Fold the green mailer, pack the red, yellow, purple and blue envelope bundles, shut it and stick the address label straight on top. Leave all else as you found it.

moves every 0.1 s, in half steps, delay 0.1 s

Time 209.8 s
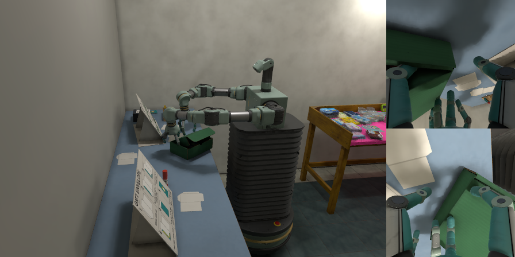C523 R490702703510599491571487431085t500450647i545526647m457525646e518649770 L469708676505594534400506498099t500558647i550471647m450471647e529645623

Ri496499501 L494464481
Rm498501502 L493464479
Rm500502502 L493464479
Ri502500499m501502503 L493460479
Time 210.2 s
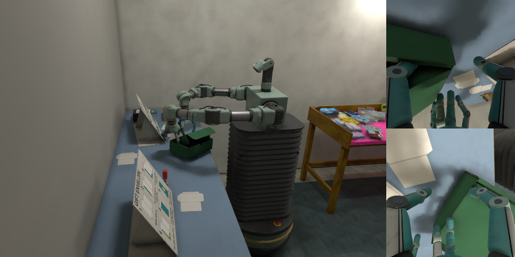C523 R489703703507599489571487430084t500450647i541525648m454524646e518650771 L469704674503594535400504497101t500558647i554475647m450471647e529643620

Rm503501503 L493460479i515519495
Ri503500499m506498503 L493456479i513517495
Rm509495502 L491452480i511515496
Rm513492502 L489446481i509513496
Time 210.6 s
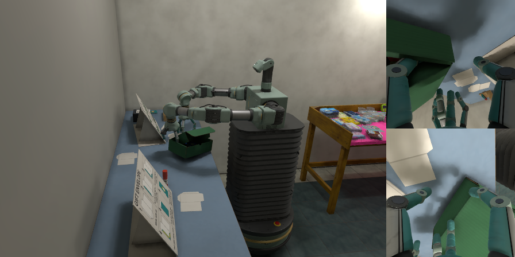C523 R489702703506599488571487430092t500450647i542525647m446532646e518650772 L468699672502594534400503497102t500558647i558479646m450471647e530640619

Rm509495500 L493456488i505510497
Rm502499499 L500474496i501507498
Rm499500499 Li499504499
Rm498501499 Li497501500
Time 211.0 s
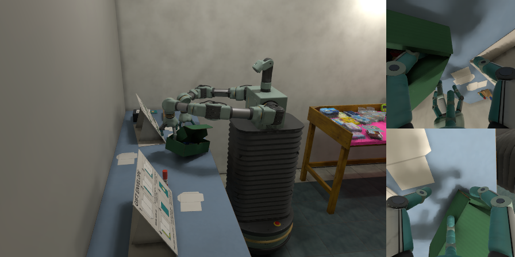C523 R490706703508599492571488430083t500450647i543525647m459524648e518651770 L466692669501595532400502498104t500558647i564486644m450471647e530635620

Rm498501499 Li495500501
Li494499501
Li494498501
L504496500i494497501
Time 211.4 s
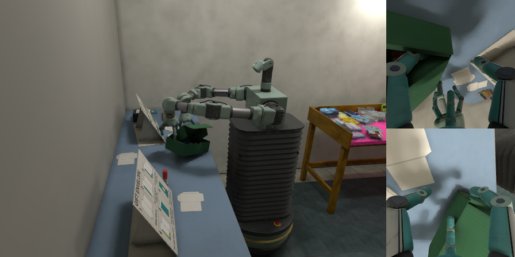C523 R490705703508599492571489430084t500450647i543525647m457524647e518651770 L466692669500595531400501498102t500558647i560484645m450471647e530634619

Li494496502
Li495495501
Li498495501
Li498495501
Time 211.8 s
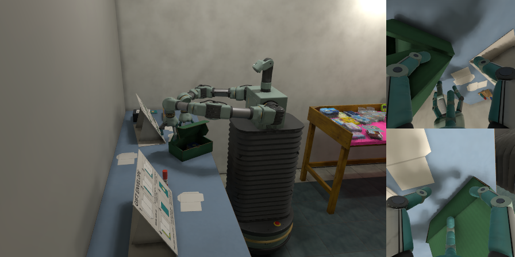C523 R490705703508599492571489430084t500450647i543525647m457525646e518651770 L466692669500595531400500498099t500558647i554480646m450471647e530634619

Li499495500
Li498494500
Li497493500
Li497493500
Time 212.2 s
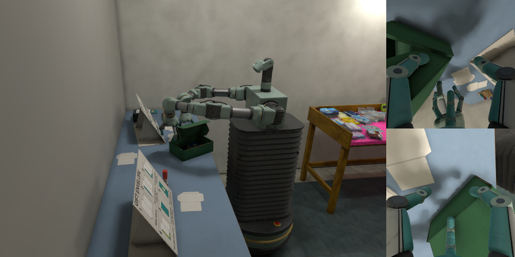C523 R490705703508599492571489430084t500450647i543525647m456525646e518651770 L466692669500595531400500499100t500558647i552475647m450471647e530634619

Li497493500
hold
hold
Li499499500
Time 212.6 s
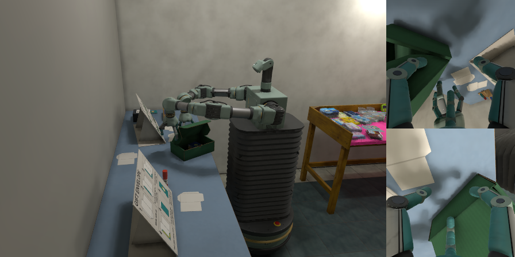C523 R490705703508599492571489430084t500450647i543525647m456525646e518651770 L466692669500595531400500499100t500558647i549468647m450471647e530634619

R508496507498506505500t500499500i501501500m499501500 L500498496502496499500
R528492530497524520500 L490502485506486499500i500500499
R547490552496544534500t500497500i502502500m498501500 L478506476510474497500i500501500
R562488564493558542500t500498500i502501500 L470510471513466495500i501502500
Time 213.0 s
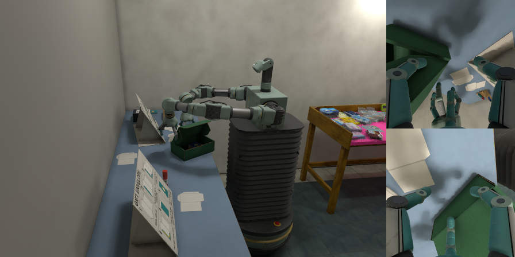C523 R492705705502600491566492425086t500449647i544525647m456526646e519651773 L464692668499594533400501494100t500558647i548468646m450471647e530635619

R567492557492564541500 L472516470516466496500i501503500
R568504533490566528500 L480534468518464495500i501502500
R566516505490564515500 L490552465518466495500
R559524484489558504500 L501562468517468493500
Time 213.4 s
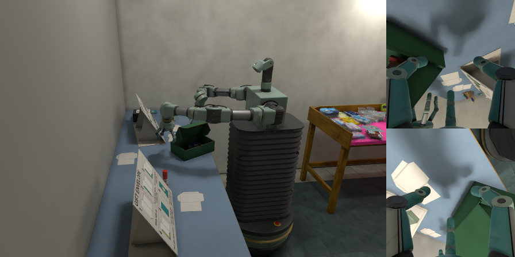C523 R502705714476597491535499406089t500448647i545526647m455526646e526655788 L459696663494591541404506474100t500558647i550470646m450471647e530639617

R547524474488548500500 L507556476513476495500
R528516476492532498500 L513538491508484498500
R509508479495520498500 L517520502504492500500
R497504481497512499500 L518510508
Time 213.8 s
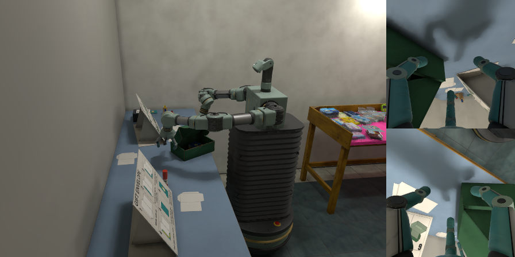C523 R509709711474596492509494401089t500448647i546526647m455526646e525661785 L460705660491588546408511462100t500558647i550470646m450471647e532647609

R493504483497508499500 L516504509
R495502487 L512502505
hold
Ri499502500
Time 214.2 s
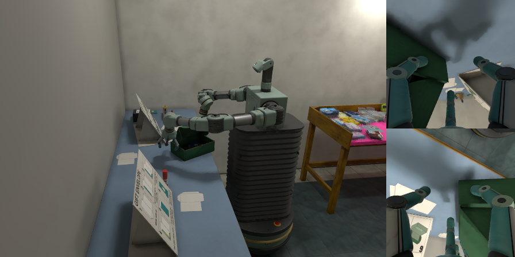C523 R508710708474596491504492400089t500448647i547524647m455526646e524663782 L462707661491588546408511461099t500558647i550471647m450471647e533648606

hold
hold
R489498501500494500500i498504500 L511498492500492500500
R477498504500486500500i497504500 L517498481500482500500
R463500507498478501500i497505500 L525498466500468500500i501498500
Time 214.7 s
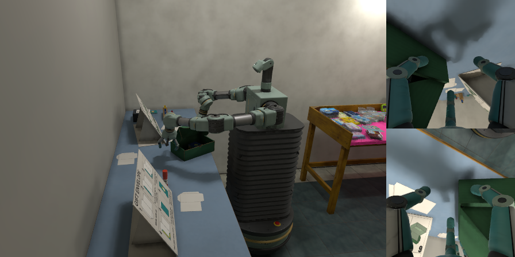C523 R507710708474596491506492400090t500448647i548525646m455526646e524663782 L462707660490588546409511459099t500558647i550472647m450471647e533648605

R456500511497474499500i496504500 L530498459501462502500
R451500511496470500500i495504500 L535496456501456502500i500496500
R449500507496468500500i494504500 L541498457500456500500
R447500504496468500500i493504500 L544498460502454499500i499495500
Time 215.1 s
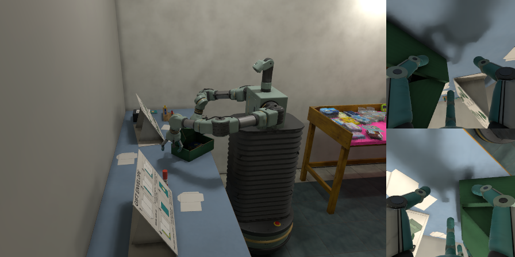C523 R500710710477596486522491403091t500448647i549526646m455526646e526663786 L467707653480588542420510441099t500558647i551474647m450471647e538647593

R448500501497468499500 L548500462502454499500i499494500
R446498497497468499500i493504500 L549498464503454501500
R446498493497468499500i492504501 L550498466501454502500i499493500
R448498488497470499500i492505501 L552498470501454502500
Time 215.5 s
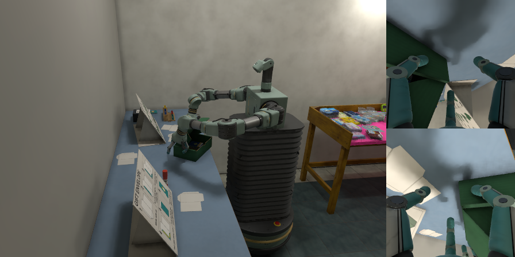C523 R491710710482596480541489409090t500448647i547525646m455526646e526662787 L474707646469588536438510422099t500558647i551473647m450471647e545646582

R449498487497470499500 L555498472500454500500i498493500
R452498483497468499500 L558500477502454499500i498493500
R452498478497468499500 L558500482502454499500i498492500
R454498475497468499500i494507499 L560500485500454500500
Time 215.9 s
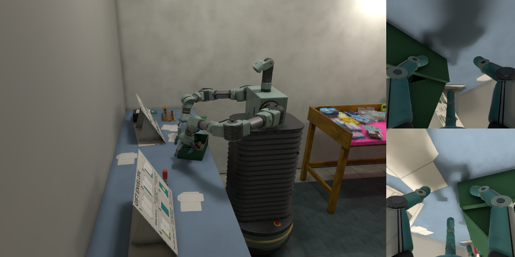C523 R482710708488596476557487419088t500448647i545524647m455526646e524661784 L483707640461588527460510409099t500558647i550472647m450471647e552644574

R458498473496470497500 L560500488500454500500
R464498472496474497500i495508499 L555498493501458502500e508494493
R471496477497478499500 L546496493501466502500i500492499
R482492501497486499500i496509500 L532490480501478502500
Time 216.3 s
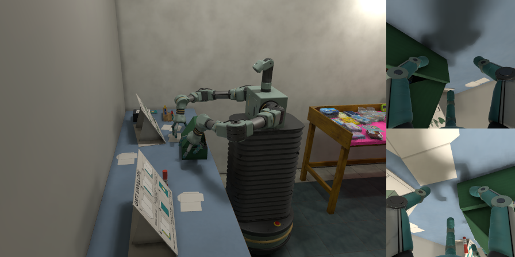C523 R475711704494596474570485430087t500448647i544524646m455526646e521660777 L493707637456588517484510402099t500558647i549472647m450471647e556643570

R489486526i497509500 L520486466
R497486531i498507500 L509484470
Ri502500500 Li501500500
Ri504495500 L502494495i501505501
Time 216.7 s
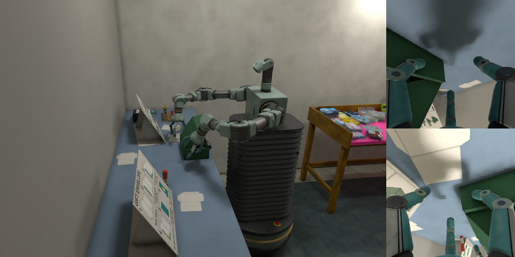C523 R473709707495596472573485434089t500448647i541533646m455526646e521659777 L496705632454588514490511401101t500558647i549465646m450471647e559642566

Ri504494500 Li501506501
Ri503496500 L502498499i500504500
Li500502500
hold
hold
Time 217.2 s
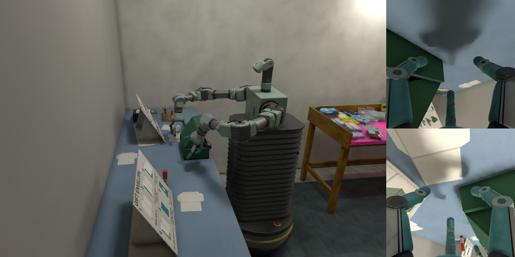C523 R473709707495596472573484434089t500448647i545526647m455526646e521658777 L496705632454588514491511401100t500558647i550471647m450471647e560642566

hold
hold
L503496501
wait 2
R503452514509502491500t500501500i499499500m501500500 L471496493496522497500
R504406525516502480500 L437496484492544498500
R508370532522504470500t500504500i495497500m505497500 L413496482490560499500
R515370528523504467500t500502500i499499500m502499500 L410498490490566499500
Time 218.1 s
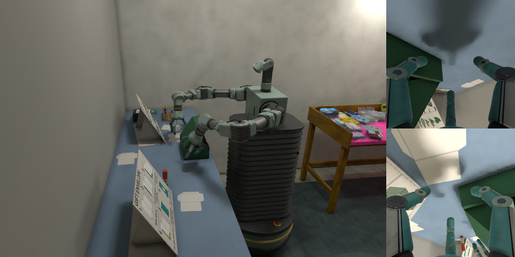C523 R473703709499597476572484432088t500448647i545526647m455526646e520653776 L492705631457589517481509402100t500558647i550471647m450471647e559642567

R528374519524506464500t500504500i495497500m505497500 L415498512490570499500
R542380507524506464500t500499500i501500500m499500500 L420500537490574499500
R555388493526506463500t500499500i501501500 L426502561490576499500
R563398482525504466500m498501500 L432504576488578500500
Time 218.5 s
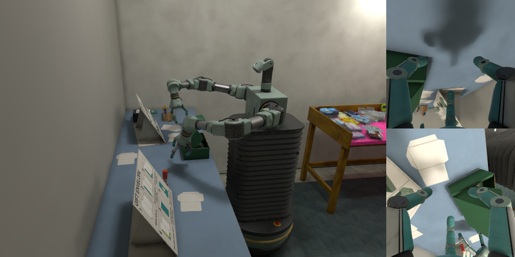C523 R477682713519598489566479428080t500451647i541524647m459524646e518633767 L476705632468591527444504417100t500558647i550471647m450471647e551641574

R564418467522504470500 L446504584488574500500
R559440454520504473500 L460504586490568499500
R552470437515502481500 L482508585491556500500
R545492421509502488500 L497510582493548499500
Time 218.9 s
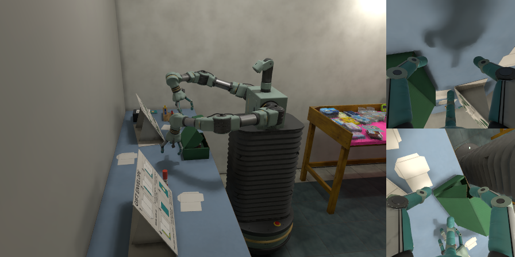C523 R488667709536593502560478423084t500450647i543525647m457525646e518620756 L466706645482593532414501449100t500558647i550471647m450471647e538643593

R540512410505500493500 L507512580494540501500
R536524403 L512512580493536499500
R532532400501500497500 L516514580496534500500
R530530404501502497500 L518514575495532498500
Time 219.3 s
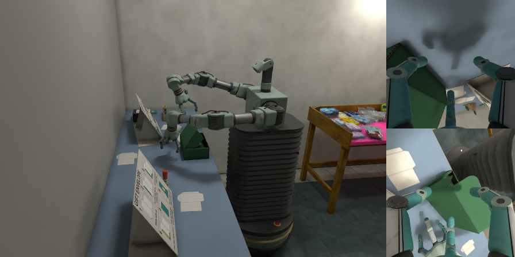C523 R494667694542591506558478422084t500450647i543525647m457525646e517620744 L466709659491594532404500473100t500558647i550471647m450471647e533644607

R523520433 L513510552497522499500
R513508466 L508504527498512501500
hold
hold
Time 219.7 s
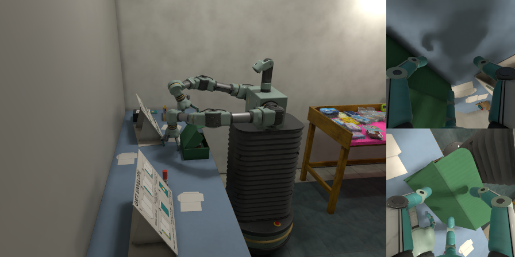C523 R498671681543590506558478421084t500450647i543525647m457525646e517624734 L467711669497595531401501488100t500558647i550471647m450471647e530645615

L504496500500500500500
hold
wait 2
R505500502
hold
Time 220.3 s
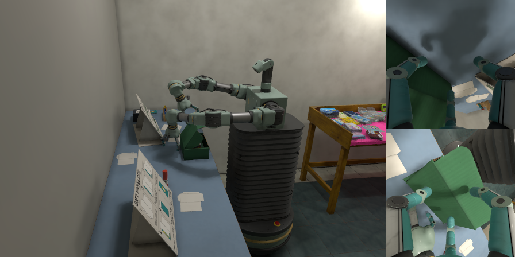C523 R498671681543590506557478421084t500450647i543525647m457525646e517624734 L467711670497595531401500488100t500558647i550471647m450471647e530645615

hold
R504498503
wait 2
R512508500 L511500508
R521520500 L518502513
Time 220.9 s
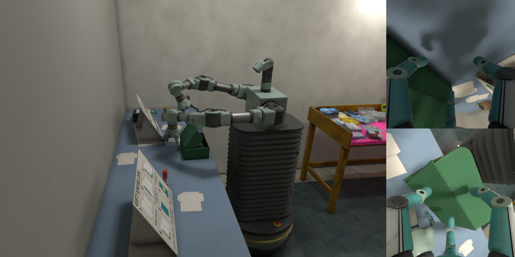C523 R498672682543590506557478421084t500450647i543525647m457525646e516625734 L467711670497595531401500488100t500558647i550471647m450471647e530645615

R530530502499500507500 L522502515
R536530503498500517500 L520502512
R539528504496500530500e490542553 L515500508
R541526505493500538500e492544557 L514498504
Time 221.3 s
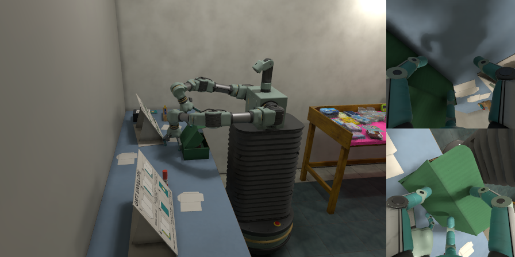C523 R502676682540592506558480421084t500450647i544525647m457525646e515629739 L470712672497595531401500488100t500558647i550471647m450471647e530645614

R539526504493500542500
R537526505493502545500
R531524503494500547500i499499500
R524522503492500548500
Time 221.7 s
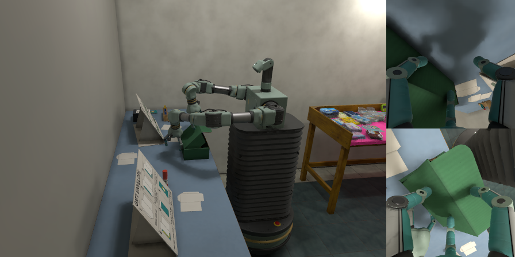C523 R508681682517598502562491422084t500450647i544525647m457525646e514635748 L471712672497595531401500488100t500558647i550471647m450471647e531644613

R519522501493500549500
R513524502491500550500
R507528501493500549500
R500532500494500547500
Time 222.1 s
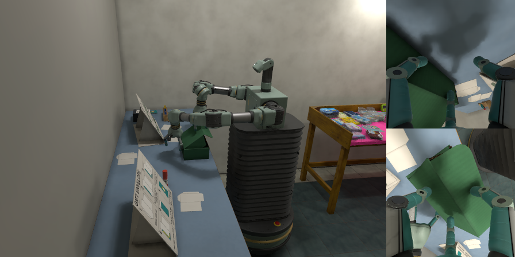C523 R510685683488599498562506422085t500450647i545526646m457525646e514638753 L471712672497595531401500488100t500558647i550471647m450471647e531645613

R490536499496500534500i497499500
R482536496496500523500i496498500
R483528498 Lm500499500
Ri494497501
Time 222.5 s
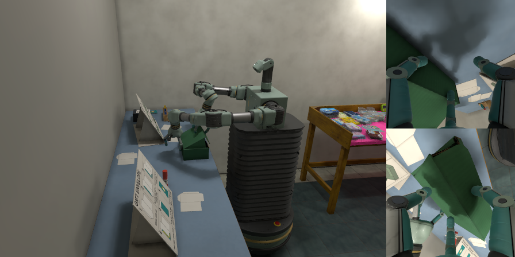C523 R509691682467594494560517422086t500450647i547527646m457525646e514641754 L471712672497595531401500489099t500558647i551472647m450472647e531645613

Ri493496501
Ri492496501
R497502499i491495501 Li499498500m499498500
Lm499497500
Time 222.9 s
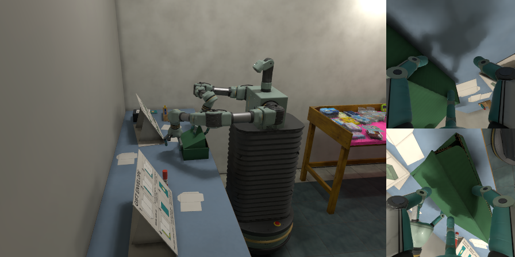C523 R508693682465594494560517422086t500450647i547527646m457525646e514642754 L471712672497595531401500488099t500558647i551472647m450472647e531645613

Ri490495500
Ri490495500
R493500499 Li499498500m499497500
R487498498i490495500 Lm499496500
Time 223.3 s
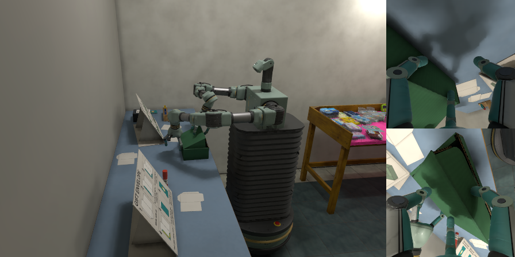C523 R508693682465594494560517421085t500450647i545526646m457525646e514642754 L471712672497595531401500488099t500558647i550472647m450472647e531645613

R487500498 Li499497500
R493508499
R500516500
R505522502
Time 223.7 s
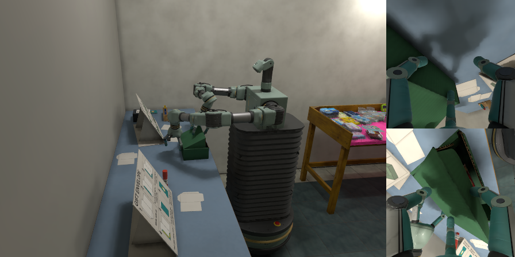C523 R506694682465594494560517422083t500450647i543524646m457525646e514642754 L471712672497595531401500488100t500558647i550471647m450472647e531645613

R505520502 Li500498499
Lm500496499
Ri495497500
Ri496498500
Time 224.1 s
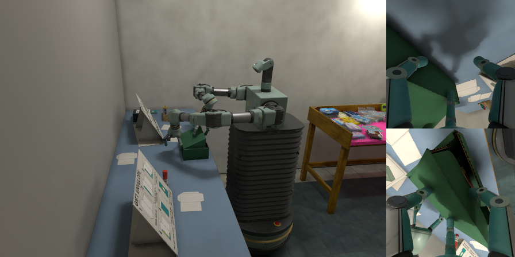C523 R507697682465593494559517421082t500450647i541524647m456524646e514645754 L471712672497595531401500488099t500558647i550471646m450471647e531645613

hold
Ri497498500m501501500 Lm499496500
hold
Ri498499500
R503500501502500499500t500496500i501501501m498503501 Li500497501
R510504501502500495500i502501501m497504501
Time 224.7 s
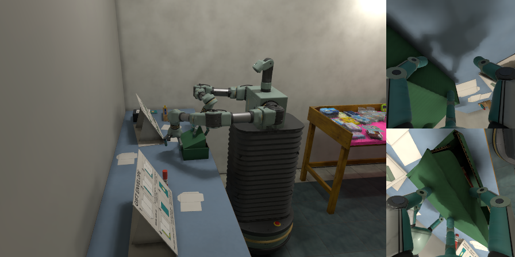C523 R507697682465593494559517421083t500450647i542524647m456525646e514645754 L471712672497595531401500488100t500558647i550471646m450471646e531645613

R516510500503498489500i502501500m496504500
R522514502t500494500i506503500m492506500 Li500498500m499496500
R524518503t500496500m495505500
R527522504t500491500i507504500m492507500
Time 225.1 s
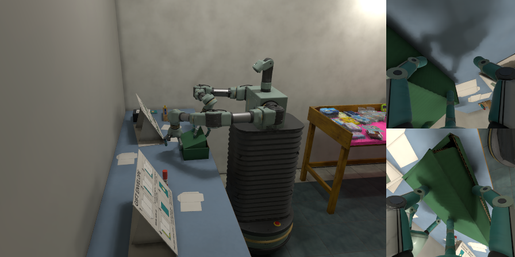C523 R509699682468595494560515422098t500443647i548528647m449529647e514646754 L471712672497595531401500488101t500558647i550469647m450470647e531645613

R527522504i505503499m496505499 Li500501500
R524524503t500493499i504502499m496505499 Lm500499500
R522526502m499504499 Li500502500
R517528502t500498500m501502500 Lm500501500
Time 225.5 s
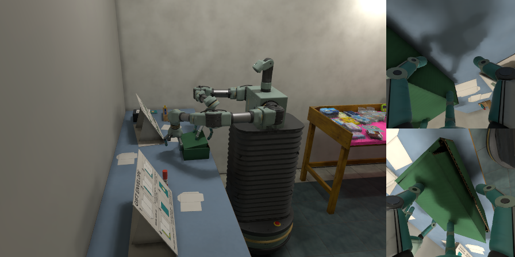C523 R513702683468595494561516422115t500435646i554531647m441534646e514648753 L471712672497595531401500488102t500558647i551470647m449469647e531645613

R513526502m503501500
R508518502t500502501m505500501e500506504
R506512503i499499500m504499501e500494500 Lm501502500
Rt500508501i494497501m508495502
